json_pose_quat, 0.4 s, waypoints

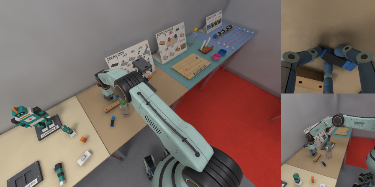R 585 270 15, -1 -1 -100, 20 -98 0, 26, tips 0 -21 147, 19 11 147, -18 10 147. Base. Camera 42 188 780, 55 -18 -82, -30 -95 0
{"arm": {"position": [0.585, 0.270, 0.015], "rotation": [0.002, 0.995, 0.103, -0.005], "gripper": 0.026, "thumb": [0.000, -0.021, 0.147], "index": [0.019, 0.011, 0.147], "middle": [-0.018, 0.010, 0.147]}, "base": [0.000, 0.000, 0.000]}

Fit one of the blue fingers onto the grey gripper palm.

{"arm": {"position": [0.586, 0.270, 0.015], "gripper": 0.000, "thumb": [0.000, -0.005, 0.139], "index": [-0.001, 0.000, 0.136], "middle": [0.002, -0.001, 0.135]}, "base": [0.000, 0.000, -0.001]}
